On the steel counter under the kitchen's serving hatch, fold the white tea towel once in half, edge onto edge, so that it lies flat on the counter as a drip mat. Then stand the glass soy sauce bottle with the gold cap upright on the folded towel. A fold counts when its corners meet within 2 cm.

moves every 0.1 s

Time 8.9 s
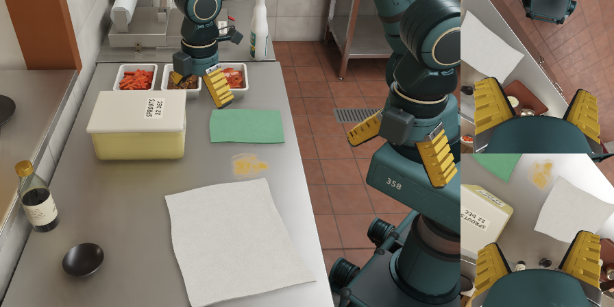C541 R486626440500600500573500432087e558546472 L559605366500600500573500432087e642542374

R500500500500500500496
R500503493500501500500
R500508483500503500489
R500515470500506500500
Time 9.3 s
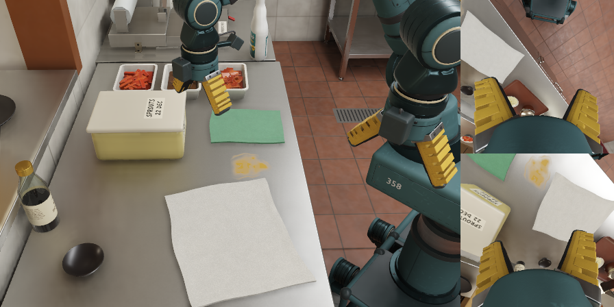C541 R486628436500600500571500430077e557547471 L559605366500600500573500432087e642542374

R499521459500508500489
R499524454500509500500
R499524452500509500492
R500524452500509500500
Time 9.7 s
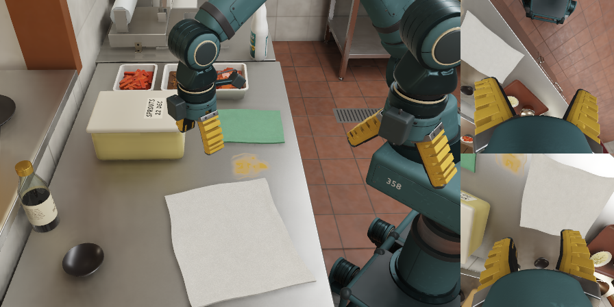C541 R485638416500600500561500421064e549551460 L559605366500600500573500432087e642542374

R500525451500509500491
R499525452500509501500
R500524452499509501491
R500525452499510500500
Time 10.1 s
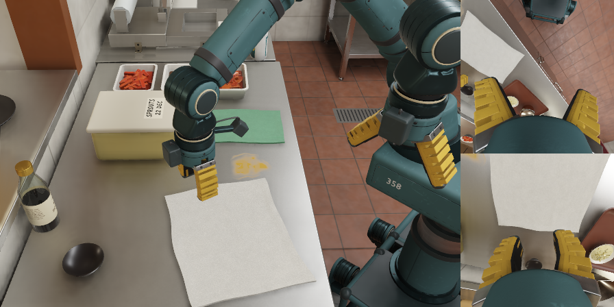C541 R485648396500600500550500414049e543559446 L559605366500600500573500432087e642542374

R500526452500510500492
R499527453500510500500
R499528454499509501495
R500531456499508501500
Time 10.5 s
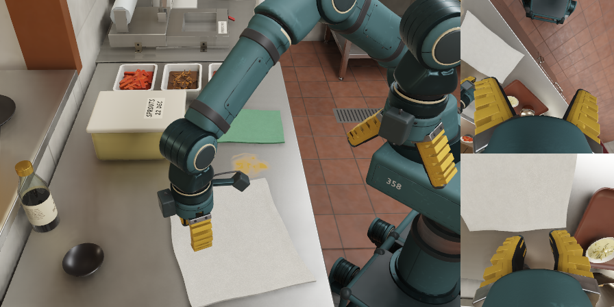C541 R485660376500600500538500407039e538569431 L559605366500600500573500432087e642542374

R500533459500507500497
R499533464500506500500
R499530471499505500497
R500523478499504501500
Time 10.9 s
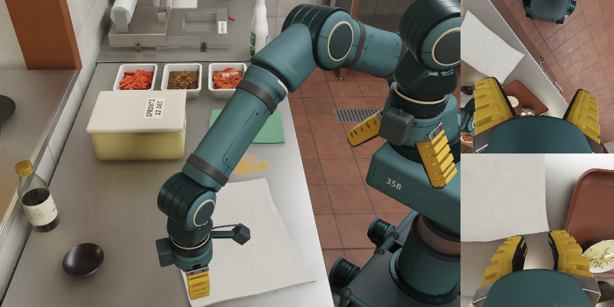C541 R485673362501600500530500404036e536583417 L559605366500600500573500432087e642542374

R500515486500503501500
R500509492
R499504497
R499500499499500500500
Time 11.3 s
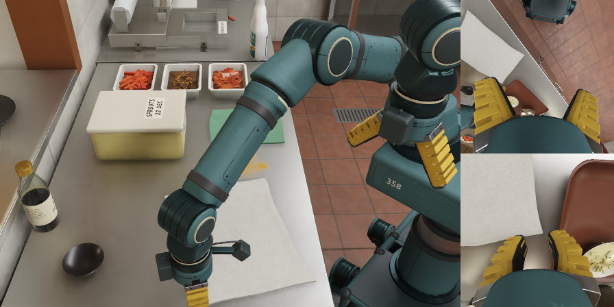C541 R485676359500600500528500404036e536588414 L559605366500600500573500432087e642542374

R500500500
hold
R500506502
R500514504
